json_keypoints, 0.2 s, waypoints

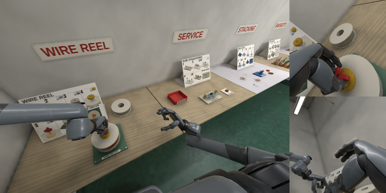R 397 -200 200, -1 100 1, 71 0 70, 72, tips 17 2 124, 28 91 125, 6 91 124, -13 40 66. L 475 123 132, -1 0 -100, -98 19 1, 28, tips 17 -20 124, 26 -69 125, 6 -61 123, -14 -42 56. Base. Camera 130 -24 656, 71 -21 -67, -28 -96 0
{"right": {"points": [398.3, -319.9, 198.7, 364.2, -199.9, 167.7, 429.8, -199.9, 232.3], "thumb": [16.9, 2.2, 123.7], "index": [27.6, 90.7, 124.7], "middle": [5.6, 90.9, 124.5], "ring": [-13.1, 40.1, 66.4]}, "left": {"points": [476.1, 122.2, 252.1, 451.3, 127.2, 132.3, 498.5, 118.3, 131.8], "thumb": [16.8, -20.5, 123.6], "index": [25.6, -69.4, 124.7], "middle": [5.6, -60.6, 122.6], "ring": [-13.5, -42.4, 56.4]}, "base": [0.0, 0.0, 0.000]}

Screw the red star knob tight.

{"right": {"points": [398.9, -319.6, 200.8, 364.9, -199.9, 168.2, 431.1, -199.2, 232.8], "thumb": [17.0, 1.5, 123.6], "index": [27.7, 90.9, 124.6], "middle": [5.6, 91.1, 124.5], "ring": [-13.3, 40.1, 66.5]}, "left": {"points": [478.6, 123.2, 252.1, 452.6, 128.8, 132.4, 502.1, 119.3, 131.8], "thumb": [18.0, -19.6, 123.5], "index": [25.6, -70.9, 124.7], "middle": [5.6, -63.1, 122.6], "ring": [-13.3, -41.1, 57.7]}, "base": [0.1, 0.0, 0.000]}
